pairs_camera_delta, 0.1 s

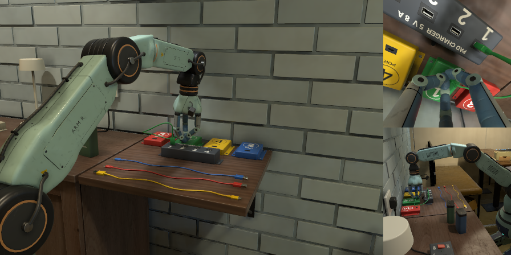R -22 36 1101, -8 95 29, -93 -17 33, 0, tips 0 -2 143, 7 -1 145, -7 -1 144. Base. Camera 1159, 1 -97 -26

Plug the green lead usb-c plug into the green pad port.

position x=-3 y=+2 z=+2 rotation rx=-0.2 ry=-0.1 rz=+0.2 grip=+18 thumb thumb_x=+0 thumb_y=+9 thumb_z=-7 index index_x=-19 index_y=-8 index_z=-14 middle middle_x=+19 middle_y=-7 middle_z=-14 | base forward=+0 left=+0 turn_left=+0.0
